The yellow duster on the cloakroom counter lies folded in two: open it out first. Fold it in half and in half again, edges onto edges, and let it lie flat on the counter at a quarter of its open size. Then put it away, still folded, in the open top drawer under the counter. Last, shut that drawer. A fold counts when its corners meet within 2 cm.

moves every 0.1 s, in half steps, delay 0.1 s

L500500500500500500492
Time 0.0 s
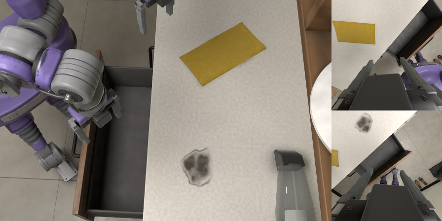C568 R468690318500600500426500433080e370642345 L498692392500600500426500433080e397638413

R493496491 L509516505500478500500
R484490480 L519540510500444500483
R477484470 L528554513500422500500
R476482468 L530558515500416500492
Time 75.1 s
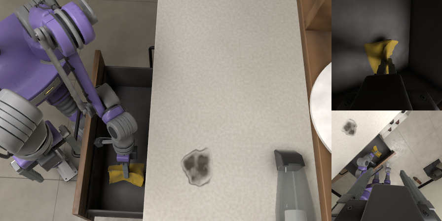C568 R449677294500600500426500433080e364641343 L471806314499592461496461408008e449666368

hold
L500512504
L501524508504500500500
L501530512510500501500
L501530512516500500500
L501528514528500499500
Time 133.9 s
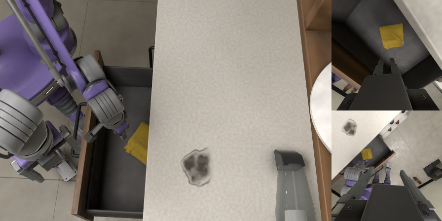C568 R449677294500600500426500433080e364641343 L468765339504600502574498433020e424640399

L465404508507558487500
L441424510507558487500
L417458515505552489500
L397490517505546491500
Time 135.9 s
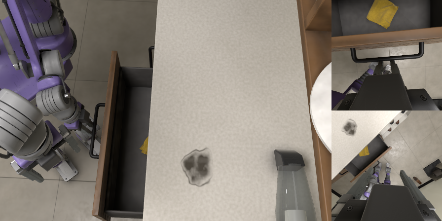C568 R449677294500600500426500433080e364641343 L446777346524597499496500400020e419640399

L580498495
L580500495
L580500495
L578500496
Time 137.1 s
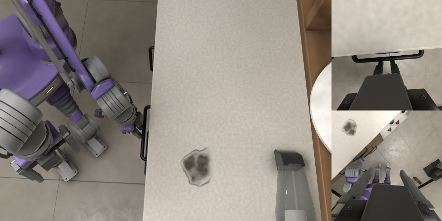C568 R449677294500600500426500433080e364641343 L484777344524597499496500400019e430643393

hold
hold
L472498501
L436492503500502498509
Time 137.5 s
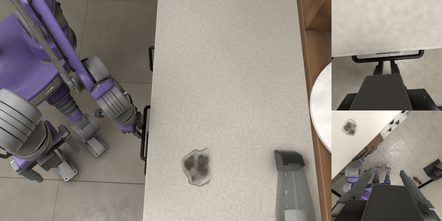C568 R449677294500600500426500433080e364641343 L484777344524597499496500400020e430643393

L418472505500502498500
L426452504500500498520
L440440504
L454440503
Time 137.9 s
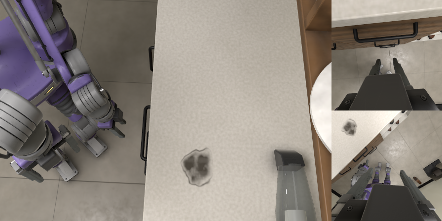C568 R449677294500600500426500433080e364641343 L468770345525597499495500400040e422639401

L472458501500500502500
L486480500
hold
hold
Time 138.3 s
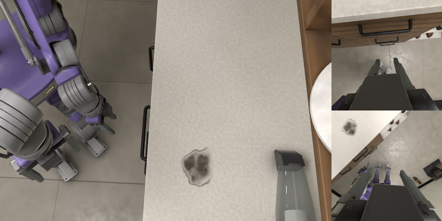C568 R449677294500600500426500433080e364641343 L463762345525597499495500400040e415637413

hold
hold
hold
hold
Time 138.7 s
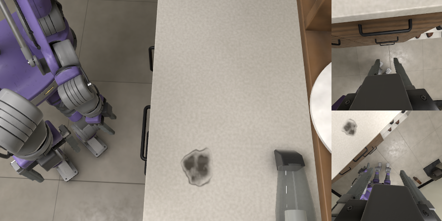C568 R449677294500600500426500433080e364641343 L463762345525597499495500400040e415637413

hold
hold
hold
hold
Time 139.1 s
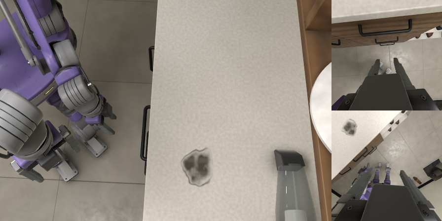C568 R449677294500600500426500433080e364641343 L463762345525597499495500400040e415637413

done
